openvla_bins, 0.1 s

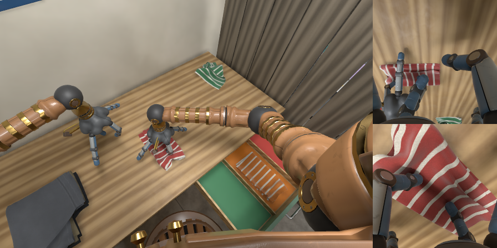R -126 111 998, -1 54 84, -59 -68 43, 69, tips 0 -45 179, 146 0 158, 0 45 179, -146 0 157. L -358 44 853, 11 47 88, -99 -6 15, 44, tips 0 32 179, 146 0 158, 0 -32 179, -146 0 158. Base. Head -15 57. Camera 1739, 0 -54 -84

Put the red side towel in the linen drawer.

131 127 128 128 128 128 91 128 128 128 128 128 128 128 128 128 128 128 128 128 128 128 128 128 128 57 128 128 128 128 128 128 128 128 128 128 128 128 128 128 128 128 128
